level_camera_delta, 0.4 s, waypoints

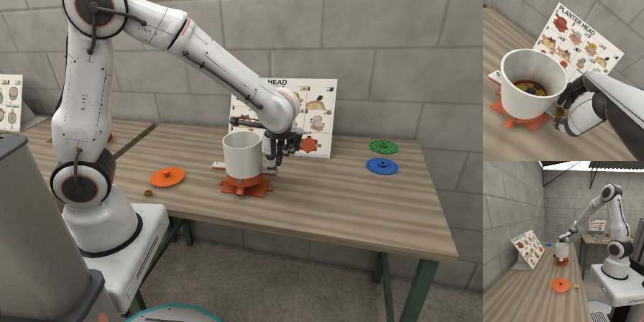R 64 523 832, -6 100 6, 26 -5 96, 33, tips 21 39 177, 34 93 178, 9 93 178, -14 57 93, -31 55 84. Base. Camera 627, -4 52 86, 100 7 0

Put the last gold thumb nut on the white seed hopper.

R516481496500499501501t500500500i500500500m500500500r500500500l500500500 B500500500
